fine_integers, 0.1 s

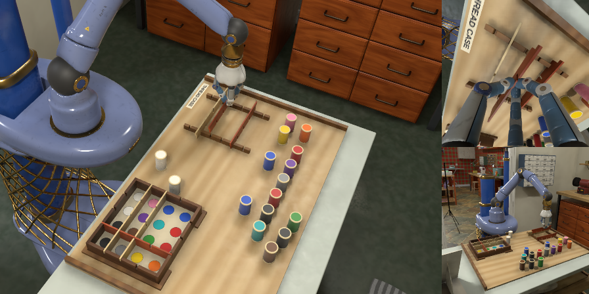R 427 264 85, 0 0 -100, 100 1 0, 0, tips 0 -10 146, 5 4 146, -5 4 146. Base. Camera 849 -806 1172, -25 61 -75, 90 43 6
42744,26355,8508,22092,22303,24,0,0,-988,14627,519,380,14578,-468,377,14595,0,0,0

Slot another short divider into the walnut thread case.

42875,23395,12087,22725,21652,23,3369,0,1691,12780,-2415,-1401,11749,2634,-1507,11640,6,-24,1
